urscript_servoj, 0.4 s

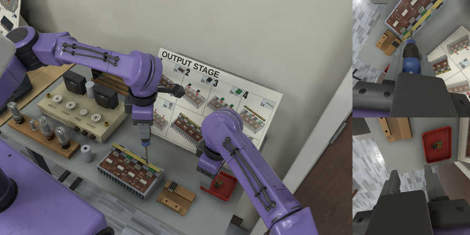R joints 106 62 78 121 -49 -107 0, 428 -221 974, 0 0 -100, 100 2 0, 46. L joints 98 18 97 101 -38 -122 -109, 413 -15 1039, -1 1 -100, 82 57 0, 29. Torso joints 737. Base. Camera 10 -355 1709, 55 33 -76, 56 -83 4
servoj([1.8420, 1.0875, 1.3664, 2.1135, -0.8509, -1.8638, 0.0084]) # right
rq_move(130) # right
servoj([1.7141, 0.3189, 1.6952, 1.7627, -0.6656, -2.1271, -1.9036]) # left
rq_move(178) # left
set_torso([0.737])
set_base([0.000, 0.000, 0.0000])

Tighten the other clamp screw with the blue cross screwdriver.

servoj([1.8411, 1.0861, 1.3667, 2.1099, -0.8507, -1.8633, 0.0061]) # right
servoj([1.6835, 0.3166, 1.7145, 1.7656, -0.6782, -2.1512, -2.0255]) # left
rq_move(255) # left
set_base([0.000, 0.000, 0.0002])
